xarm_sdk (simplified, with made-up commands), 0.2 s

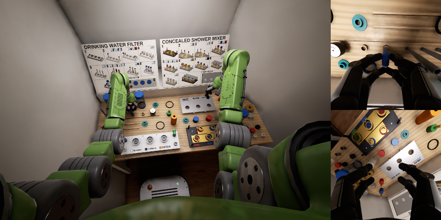R 512 -339 220, 0 0 -100, 63 78 0, 58, tips 18 -37 147, 18 37 147, -18 37 147, -18 -37 147. L 594 161 78, 1 0 -100, 0 100 0, 13, tips 18 14 146, 18 -15 146, -18 -6 146, -18 5 145. Base. Camera 102 -9 839, 51 -6 -86, -12 -99 0
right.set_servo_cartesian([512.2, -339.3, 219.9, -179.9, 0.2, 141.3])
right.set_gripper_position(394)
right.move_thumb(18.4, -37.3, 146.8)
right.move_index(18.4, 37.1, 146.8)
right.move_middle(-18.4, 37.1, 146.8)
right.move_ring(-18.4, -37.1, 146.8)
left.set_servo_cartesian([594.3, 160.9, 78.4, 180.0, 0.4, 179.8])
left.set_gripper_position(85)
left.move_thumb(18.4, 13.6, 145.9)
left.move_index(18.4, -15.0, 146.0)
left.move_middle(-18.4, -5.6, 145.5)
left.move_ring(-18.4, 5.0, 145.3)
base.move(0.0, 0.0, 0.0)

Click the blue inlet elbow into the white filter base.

right.set_servo_cartesian([511.9, -339.4, 220.1, -180.0, 0.2, 141.3])
right.move_thumb(18.4, -37.6, 146.8)
right.move_index(18.4, 37.5, 146.8)
right.move_middle(-18.4, 37.5, 146.8)
right.move_ring(-18.4, -37.5, 146.8)
left.set_servo_cartesian([593.4, 160.7, 122.6, 179.9, 0.1, 179.8])
left.set_gripper_position(1)
left.move_thumb(18.4, 1.8, 141.2)
left.move_index(18.4, 3.5, 138.1)
left.move_middle(-18.4, 12.2, 136.6)
left.move_ring(-18.4, -12.1, 136.9)
base.move(-0.1, -0.1, 0.0)
